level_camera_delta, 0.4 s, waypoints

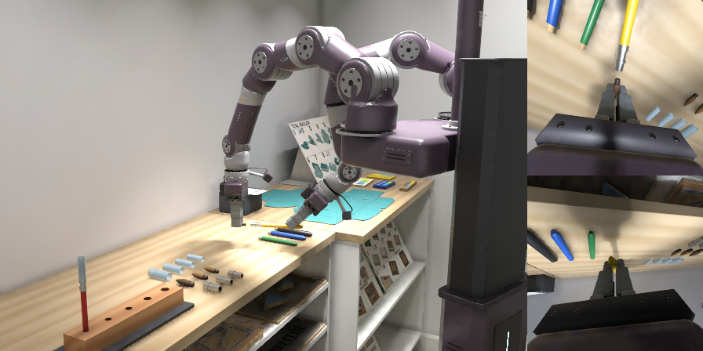R 81 456 1563, -69 71 12, -16 0 -99, 10. L -75 460 1587, 0 100 0, -17 0 -99, 10. Base. Camera 1396, 0 20 98, 100 0 0

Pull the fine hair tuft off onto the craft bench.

R500500500500500500490 L471519382500531501498 B500500500
